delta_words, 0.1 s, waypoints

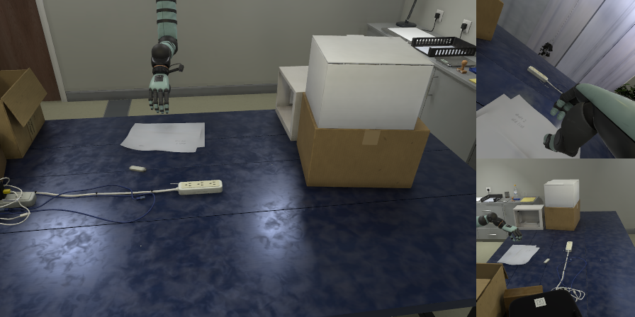R -277 660 1363, 3 97 -23, 8 -23 -97, 35, tips 15 22 124, 23 72 125, 5 72 125, -13 72 122, -33 73 110. Base. Camera 1019, 1 55 84, 100 -2 0

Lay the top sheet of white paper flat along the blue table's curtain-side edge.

R left 1 down 11 near 1 tipnear 1 open 6t500498500i500502500m500502500r500502500l500502500 B500500500
